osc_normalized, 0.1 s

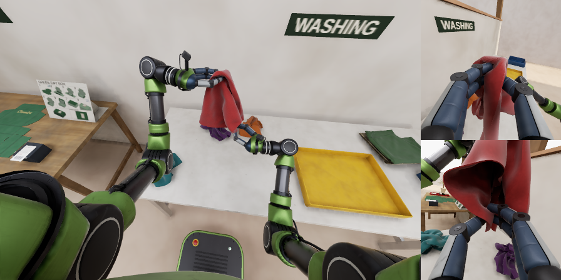R 570 -37 376, 54 81 21, 76 -58 30, 0, tips 0 -4 145, 12 3 147, -12 4 147. L 609 51 585, 35 -93 -9, -93 -36 0, 0, tips 0 6 146, 12 -6 148, -12 -6 147. Base. Head 8 52. Camera 109 10 862, 61 9 -79, 14 -99 0

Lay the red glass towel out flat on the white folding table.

[0.000, -0.047, 0.059, -0.014, -0.025, -0.043, 1.00, 0.000, 0.000, 0.000, 0.000, 0.000, 0.000, 0.000, 0.000, 0.000, 0.007, 0.004, -0.009, 0.002, 0.002, 0.012, 1.00, 0.000, 0.000, 0.000, 0.000, 0.000, 0.000, 0.000, 0.000, 0.000, 0.000, 0.000, 0.000, 0.000, 0.000]
